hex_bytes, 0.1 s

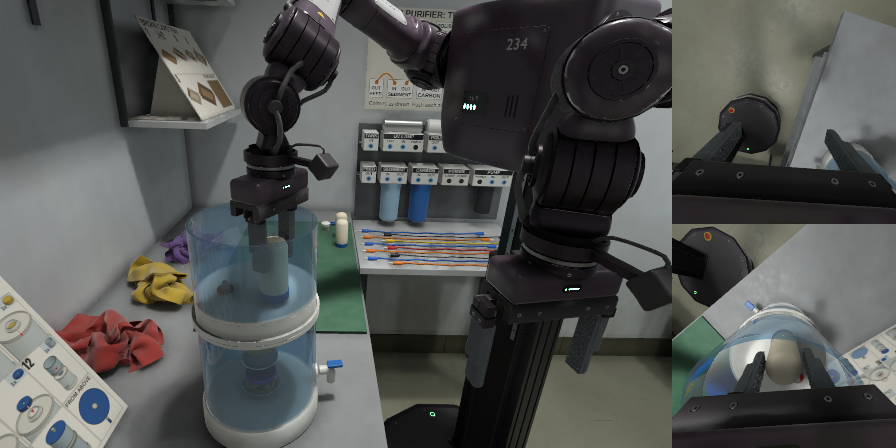R -81 246 497, 0 100 0, -50 0 -87, 48. L 210 276 319, 0 100 1, -98 0 -19, 110. Base. Camera 1322, 1 36 93, 100 -3 0

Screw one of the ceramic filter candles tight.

7F97F67FE8058007F1FB4800800800800800800000800800800
